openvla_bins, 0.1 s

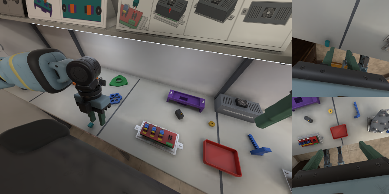R 277 63 168, 0 66 75, 92 29 -26, 110. L -197 96 398, -9 84 53, 94 24 -22, 37. Base. Head 23 49. Camera 426, 0 -66 -75

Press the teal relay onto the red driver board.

128 128 128 128 128 128 255 118 129 131 127 127 126 85 128 128 128 128 128
